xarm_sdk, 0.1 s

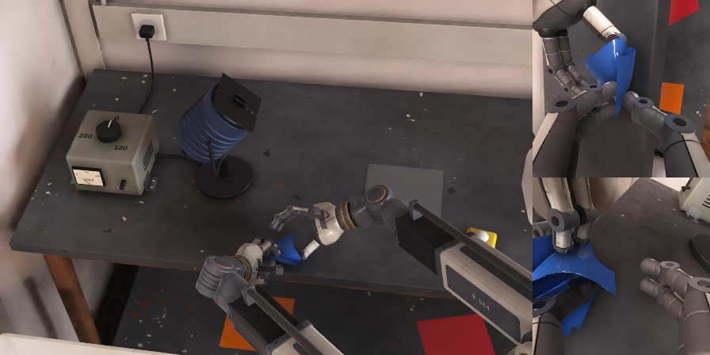R 699 -47 22, 53 73 -43, 84 -42 34, 40, tips 0 -29 145, 12 28 146, -12 28 146. L 657 10 37, 32 -70 -64, -48 46 -75, 3, tips 0 9 147, 12 -10 148, -12 -11 147. Camera -282 581 1453, 59 -36 -73, -57 -82 -6
right.set_servo_cartesian([699.2, -47.3, 22.4, 141.9, -56.7, 96.8])
right.set_gripper_position(267)
right.move_thumb(0.0, -28.8, 145.4)
right.move_index(11.5, 28.0, 146.5)
right.move_middle(-11.5, 27.7, 146.5)
left.set_servo_cartesian([657.3, 10.3, 36.8, -130.5, -10.6, -146.3])
left.set_gripper_position(19)
left.move_thumb(0.0, 9.4, 146.9)
left.move_index(11.5, -9.6, 147.6)
left.move_middle(-11.5, -11.2, 147.4)

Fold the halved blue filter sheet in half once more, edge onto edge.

right.set_servo_cartesian([698.6, -46.8, 20.5, 141.9, -56.5, 96.9])
right.set_gripper_position(291)
right.move_thumb(0.0, -32.3, 146.2)
right.move_index(11.5, 27.6, 146.7)
right.move_middle(-11.5, 28.1, 146.5)
left.set_servo_cartesian([657.5, 10.3, 36.8, -130.5, -10.6, -146.3])
left.set_gripper_position(0)
left.move_thumb(0.0, 6.4, 145.9)
left.move_index(11.5, -2.6, 146.6)
left.move_middle(-11.5, -4.2, 146.4)
